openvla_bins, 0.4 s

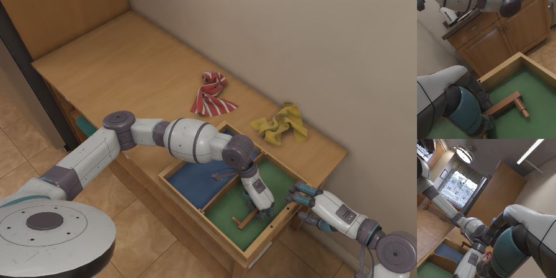R 241 183 903, -45 9 89, -55 -81 -20, 40, tips 21 28 153, 30 88 155, 6 88 155. L 164 249 1161, 3 60 80, -70 -56 45, 10, tips 21 -40 153, 31 -71 154, 6 -71 154. Base. Camera 1114, -1 -59 -81

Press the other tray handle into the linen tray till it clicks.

128 128 128 128 128 128 87 128 128 128 128 128 128 128 128 128 127 119 118 128 128 128 0 128 128 128 128 128 128 128 128 128 128 128 128
